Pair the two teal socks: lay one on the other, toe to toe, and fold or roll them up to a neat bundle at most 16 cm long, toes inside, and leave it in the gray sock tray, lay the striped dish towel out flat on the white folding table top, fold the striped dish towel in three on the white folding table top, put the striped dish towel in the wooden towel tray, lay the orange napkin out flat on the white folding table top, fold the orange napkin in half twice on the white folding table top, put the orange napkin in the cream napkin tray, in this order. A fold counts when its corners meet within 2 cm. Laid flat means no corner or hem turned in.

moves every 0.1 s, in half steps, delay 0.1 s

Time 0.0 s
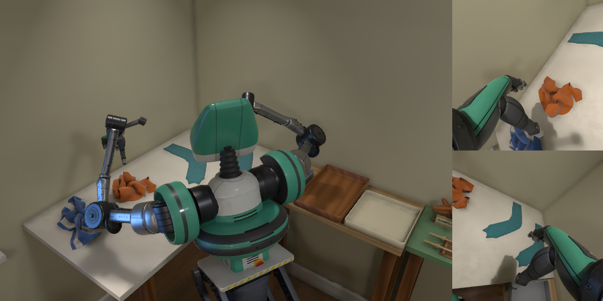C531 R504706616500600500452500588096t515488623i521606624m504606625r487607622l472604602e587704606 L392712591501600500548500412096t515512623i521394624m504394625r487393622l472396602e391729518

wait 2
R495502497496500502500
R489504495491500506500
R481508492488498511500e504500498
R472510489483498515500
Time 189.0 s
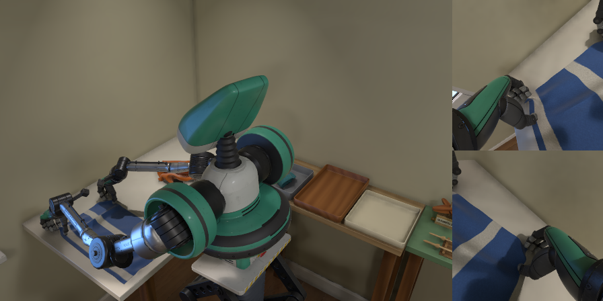C531 R373767590501600500417501556037t515519624i521570625m504571625r488571622l472573609e476706561 L338767544500600500575500434037t514481624i521430626m504429625r488428622l472426610e411718464

Rt500504500 Lt501497499m500502499r500507500l500507500
Rt500505500i500497500 Lt501492498i500507499m500504499r500508500l500508500
Rt501506499i500498499r500494500l500495500 L499508502t501488497i500508498m500505499r500507500l501507500
R501506503t501512497i500495498m500497499r500494500l500494500
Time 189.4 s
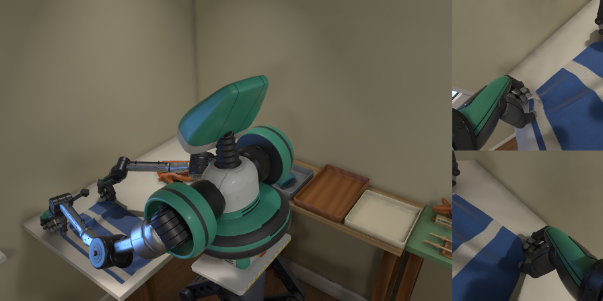C531 R373767590501600500417501556030t514522625i521568626m504568625r488568622l472570609e476706561 L338767544500600500575500434026t515474623i521434625m504433625r488436622l472434610e411718464

R501506503t502514497i500494499m500496499 Li499506499m500504500r500503500l500503500
Rt501510498m500497499 L500506500r500502500l500503500
R500504500i500498500r500498500 Lt500501501r500503500
R500506500t500500501m500499500r500497500l501498500 L501508498t500503502i500500501l500502500
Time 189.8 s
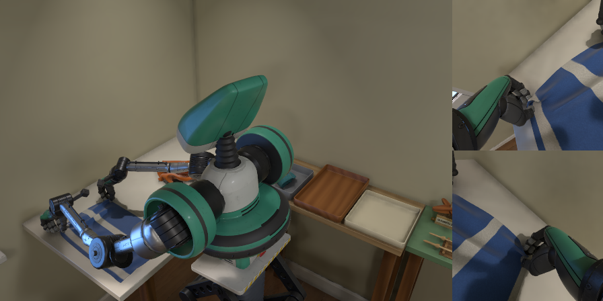C531 R373767590501600500417501556013t516535622i521562624m504564624r488563622l472564609e476706561 L338767544500600501575501434012t516466622i520441624m504437624r488440622l472438610e411718464

Rt500497501 Lt500504502r500502500l500502500
Rt500496501l500498500 Lm500501501r500502500l500502500
Ri500500501r500498500l500498500 Lr500503500l500503500
Ri500501501m500500501 Lm500502500
R500508500t499496502
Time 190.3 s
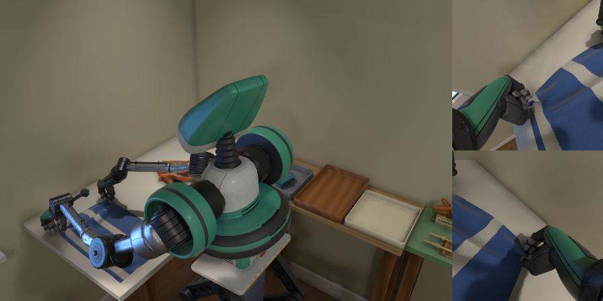C531 R373767590500600500417500556013t516534623i521562624m504563624r488560622l472562609e476706561 L338767544500600501575501434012t516467623i520441625m504438625r488443622l472441610e411718464

Lt499504501
Rm500499500l500499500 Lr500501500l500501500
R502508501i501500500r500499500
Rl500498500
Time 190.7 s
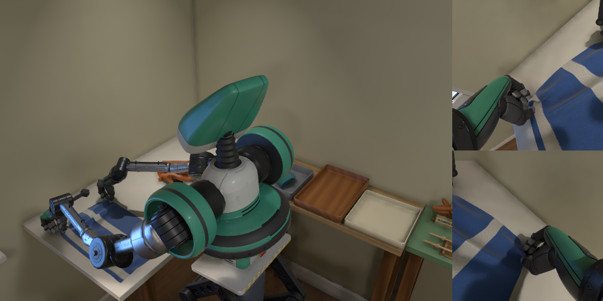C531 R373767590500600500417500556014t515534624i521563625m504563625r488558622l472560609e476706561 L338767544500600501575501434012t515468623i520441625m504440625r488445622l472443610e411718464

Ri500499500m500499500r500498500
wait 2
R502508501t500501500i500498500m500498500 Lt500499500i500502500m500501500
Rt501506498i500495499m500497499 L499508497t500495499i500504499m500502499
R502506501t501510497i500493498m500496499 Lt501491498i500506498m500503499
Rr500499500l500499500 Lm500503500
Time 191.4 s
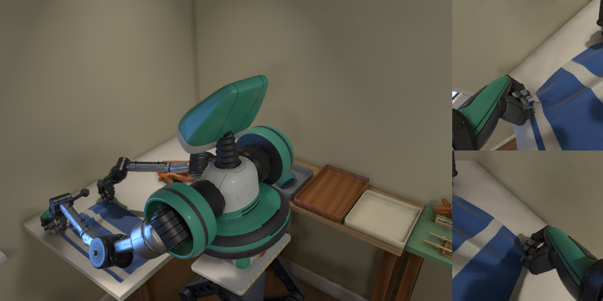C531 R373767590500600500417500556011t515535623i521560625m504560625r488556622l472559609e476706561 L338767544500600501575501434011t515467623i520442625m504440624r488445622l472443610e411718464

L501506498i500504499r500501500l500501500
Rt500504499m500498500 Lt501495499m500502500
R502506501t500504499r500499500l500499500 Lt501495499i500504500m500502500r500502500l500502500
Ri500497500 Li500505499
Rt500505499r500499500l500499500 L501508498t501494499m500502500r500502500l500502500
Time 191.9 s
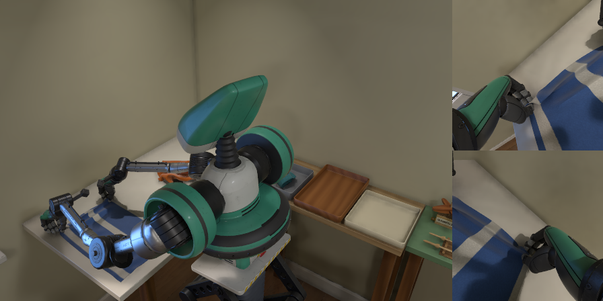C531 R373767590500600500417500556002t516541622i521557624m504558624r488555622l472557609e476706561 L338767544500600501575501434002t515462622i521445625m504444624r488447622l472445610e411718464

Ri500496499m500498499l500499500 Lt501494498i500506498m500503499r500502500l500502500
Rt500506498m500497499r500499500l500498500 Lt501493498
Ri499495499r500498500 Lr500502500l501502500
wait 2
Rt500507498
R504500500500500500500 L502500497
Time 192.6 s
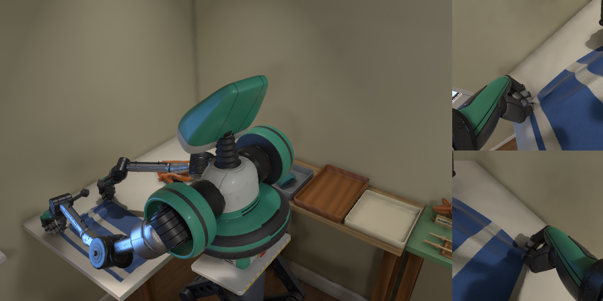C531 R373767590500600500417500556001t516540622i521556625m504557624r488553622l472555609e476706561 L338767544500600501575501434001t515461623i521445625m504446624r488450622l473448610e411718464

R508488498501500503500i500495498m500497499l500499500 L504488493500500500500
R509474497502500504500r500499500 L504474493502500504500i499506499
R510466495502500504500 L506466494
R512466493502500504500 L507466493503500502500t501493498i499506498m500502500
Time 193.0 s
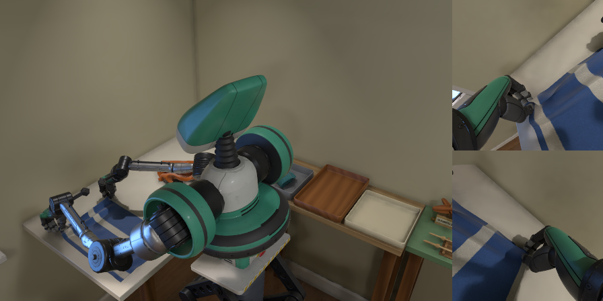C531 R374763590498600501417497556001t516541623i521556625m504557625r488552622l472554609e481710565 L339763543498600502575502434000t515461623i521446625m504446624r488450622l473448610e412720461

R509466494 L507468493503500502500i500506498m500503500r500501500l500501500
R508474495502500501500 L505476496i500506498
L501488498t501492498i500507498
Lt501491497r500501500l500501500
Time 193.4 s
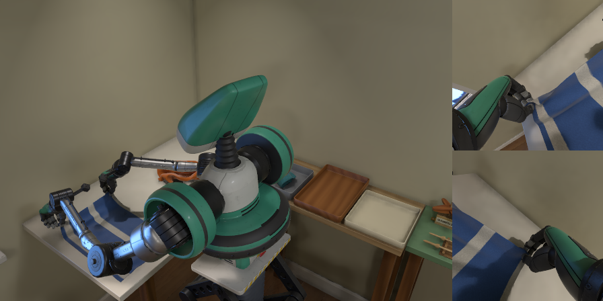C531 R376758589496600503417495556001t516541623i521556625m504557625r488552622l472554609e484712567 L340758542497600503575504434000t516461623i521447625m504447625r488451622l473449610e412720459

Lm501503499
R498498499 Li499508497r500502500l500501500
hold
hold
hold
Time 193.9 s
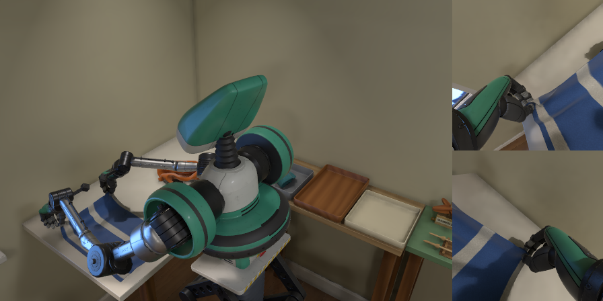C531 R376757589496600503417495556001t516541623i521556625m504557625r488552622l472554609e483711567 L339758542497600503575504434000t516461623i521447625m504448625r488453622l473450610e412720459

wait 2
R509492494501500503500 L509492494502500504500
R517484485504500505500 L519482486504500505500
R527476477506500506500 L529476478506500506500
R536474471505500508500 L535474472507500507500
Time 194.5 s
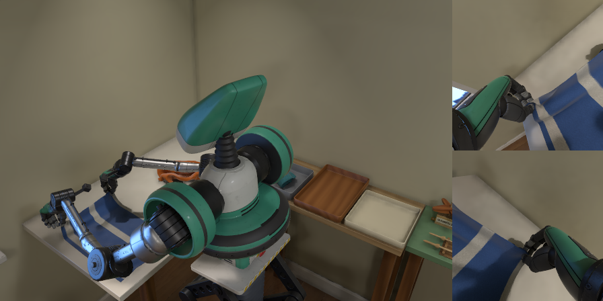C531 R377756587494600504417493556001t516541623i521556625m504557625r488552622l472554609e486714568 L341756540495600504575507435000t516461623i521447625m504448625r488453622l473450610e412722456

R540478468506500509500 L538480467507500507500
R541484467506500509500 L540484468507500507500
R542490465506498509500 L541488467508500510500
R543494463506498509500e548522510 L541492467508500510500
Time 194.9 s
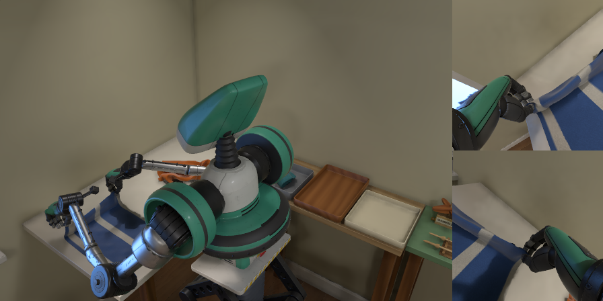C531 R385751581488599509418485555001t516541623i521556625m504557625r488552622l472554609e496720571 L349751534489599510575515435000t516461623i521447625m504448625r488453622l473450610e417728445

R543500463507500512500 L541500467508500510500
R542508465507500512500 L540508468509500508500
R541518467508500510500 L538518467509500508500
R538524470508500510500 L537524469508500510500
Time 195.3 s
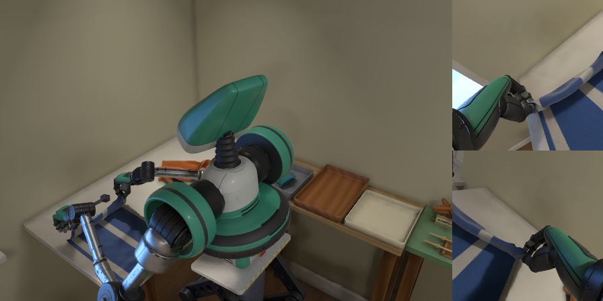C531 R394751574479597514420475554001t516541623i521556625m504557625r488552622l472554609e507726572 L357751527481597517573525437000t516461623i521447625m504448625r488453622l473450610e424733433

R536528471507500512500 L536528471508500510500
R535530472507500512500 L533530471508500510500
R532530476506500509500 L530530476509500508500
R527530477505500508500e532512495 L525530480507500507500
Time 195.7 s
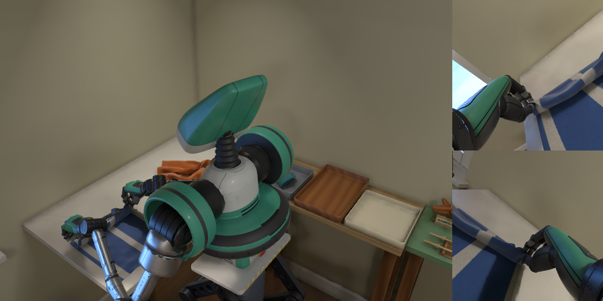C531 R402756568471594519422465552001t516541623i521556625m504557625r488552622l472554609e517731570 L365757521474594523571534439000t516461623i521447625m504448625r488453622l473450610e434736422

R520526484506500506500 L519526486506500506500
R513520492504500505500 L513520492504500505500
R506512494 L508510495
hold
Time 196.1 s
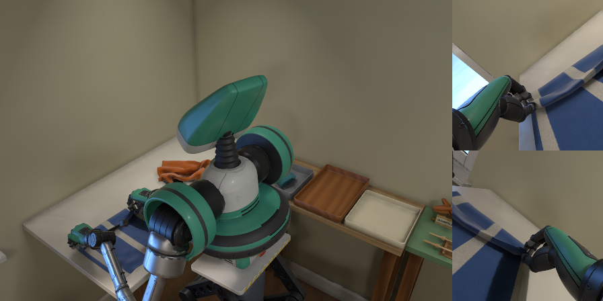C531 R406762564466591523424459551001t516541623i521556625m504557625r488552622l472554609e523733569 L369762518470591527569541440000t516461623i521447625m504448625r488453622l473450610e442738417

L500500500
hold
Rm500497499 Li499507497m500502499r499499500
R504500498t500498500i500502500m500504501r499508501l499507501 L503500499t500500499i500498500m499494501r499491501l498492501
R506498494501500498500t499482502i500516501m500515501r499519501l498518502 L506498499498500499500t500516501i500482501m499483501r499477502l497480502
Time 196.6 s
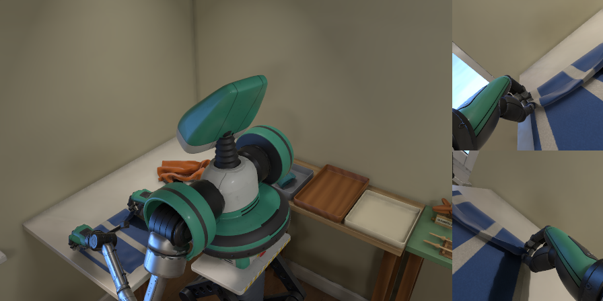C531 R406762564466591522424459551001t516541623i521557625m504557625r488552622l472554609e523733568 L369763518469591527569541440000t515461623i521447625m504448625r487452622l473450610e442738417

R509494494499500494500t499471502i500525501m500520501r500529500l500528500 L507492497498500496500t500527502i500474501m500472501r499468501l500467500
R508486495495500492500t499473501i500523500m500522500r501521499 L505484496494500494500t500526501i500478500m500478500r500477500
R503482499494500491500l501514498 L502480497493500493500i500485499m500484500r501489498
R499480502494500491500r500506499l501506499 L500480500494500491500r501493498l501494498
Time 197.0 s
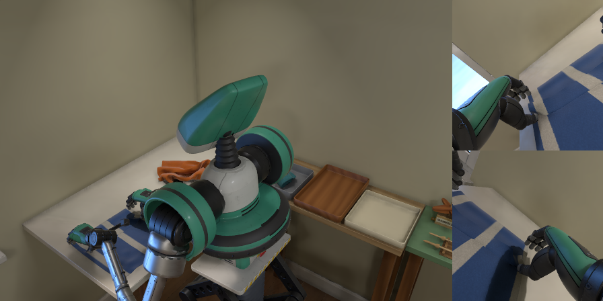C531 R408761563470593521423463552051t515514624i521581626m504579626r487579622l472581610e523733569 L371760517472593524570537439049t515486625i521422626m504422626r487422623l472418610e441738416

R497480501494500491500 L499482502492500490500e470490506
R497482501494500491500 L498480503491500492500i500498500
R496482502494500491500 L495480504493500493500
R495482504494500491500 L495482504495500492500
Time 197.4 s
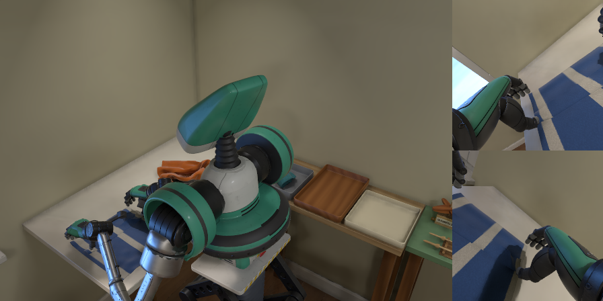C531 R408756563477596516420472553058t515510624i521583625m504583626r487584621l472586609e519731570 L370756517479596518573528437058t515490624i521417626m504417626r487416621l472414609e435736419

R496486502497500493500 L495486504494500494500
R496488502498500496500 L496490502496500495500
hold
hold
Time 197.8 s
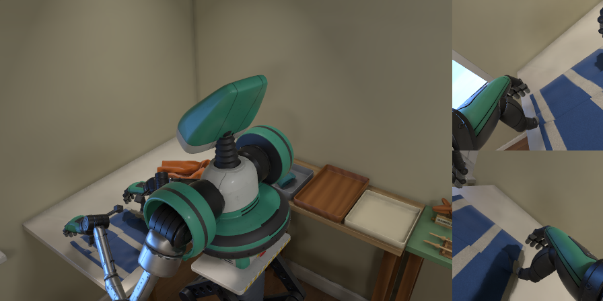C531 R407754563480597514419476554058t515510624i521583625m504583626r487584621l472586609e517731570 L370754518482597516574524437058t515490624i521417626m504417626r487416621l472414609e432735421

hold
R497504498499500497500
R492510495497498493500
R488514492495496492500
R487518491494496491500
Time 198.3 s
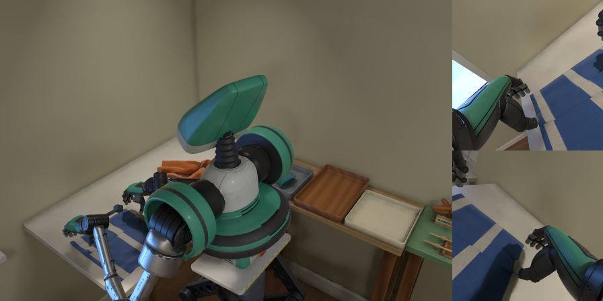C531 R406755563482598513418478554058t515510624i521583625m504583626r487584621l472586609e515731570 L370754518482597516574524437058t515490624i521417626m504417626r487416621l472414609e432735421

R489520491494496491500
R492518490494498491500
R495518492494498491500
R497520493494496491500
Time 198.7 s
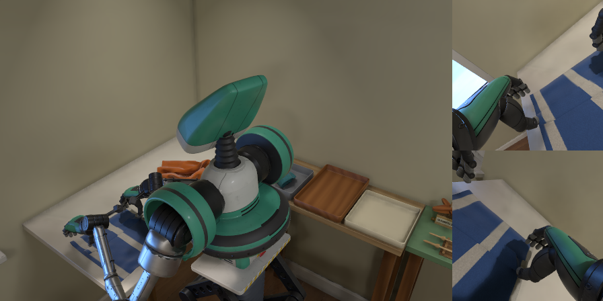C531 R404760561489599508416486552058t515510624i521583625m504583626r487584621l472586609e512730568 L370754518482597516574524437058t515490624i521417626m504417626r487416621l472414609e432735421

R500522493494496491500
R504522491495496492500
R508516488497498493500
R510510485496498495500
